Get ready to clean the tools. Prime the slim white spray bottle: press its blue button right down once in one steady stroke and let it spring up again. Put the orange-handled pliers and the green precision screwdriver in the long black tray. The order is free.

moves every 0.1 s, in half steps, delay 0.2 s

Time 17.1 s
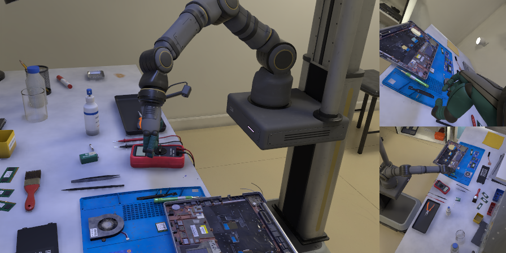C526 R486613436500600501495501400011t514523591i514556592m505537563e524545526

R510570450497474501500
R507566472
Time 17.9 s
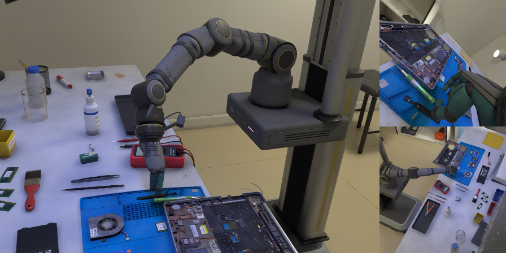C526 R488627425500600500514500401011t514523591i514556592m505537563e521561516

R499516502500498500500
R499532502500496500500
R499546502
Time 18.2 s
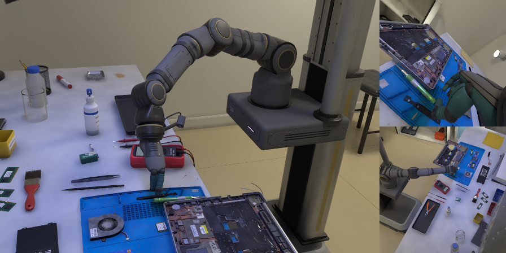C526 R488627425500600500514500401011t514523591i514556592m505537563e521561516

R499546502500496500500
R499540502
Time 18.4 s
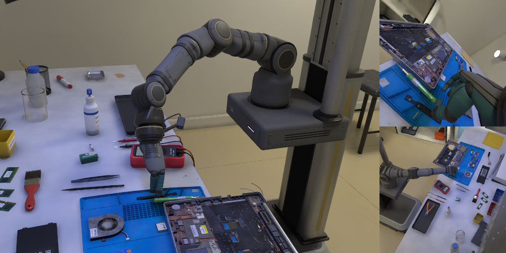C526 R488630425500600500515500401011t514523591i514556592m505537563e520563515

R499530502
R499520502
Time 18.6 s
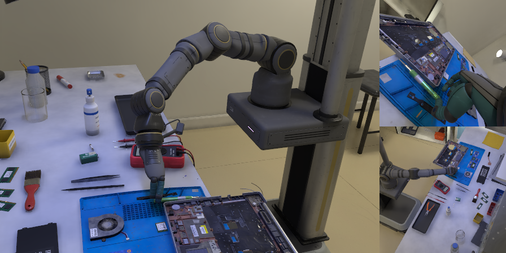C526 R488634425500600500516500401011t514523591i514556592m505537563e520565515

hold
hold
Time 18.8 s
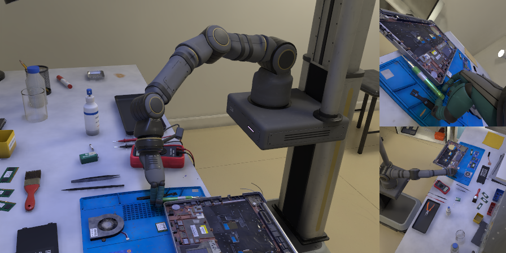C526 R488637425500600500516500401011t514523591i514556592m505537563e520566514

hold
Rt500505500i500495500
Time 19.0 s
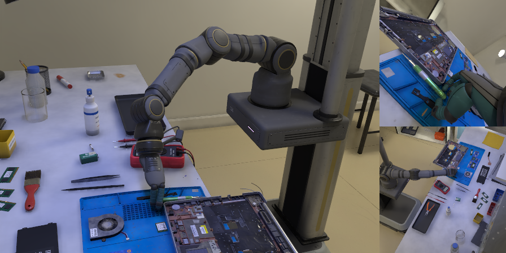C526 R488637425500600500516500401011t514523590i514556591m505537563e520567514

hold
hold
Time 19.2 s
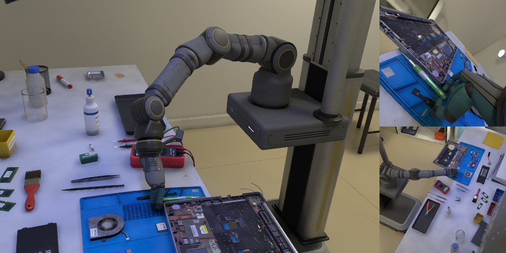C526 R488637425500600500516500401011t514523590i514556591m505537563e520567514

Ri500495500
hold
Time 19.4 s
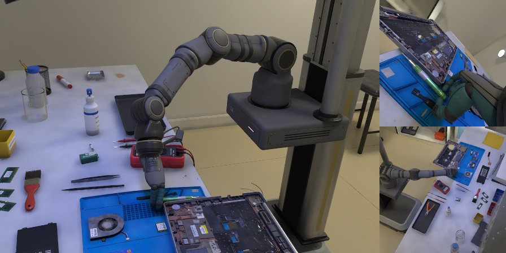C526 R488637425500600500516500401006t514527590i515553591m505537563e520567514

Rt500501500i500496500
Rt500501500i500496501
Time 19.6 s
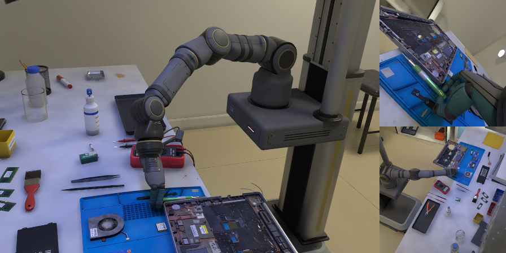C526 R488637425500600500516500401004t514528590i515551591m505537563e520567514

Rt500502500i500500501
Rt500501499i500498499
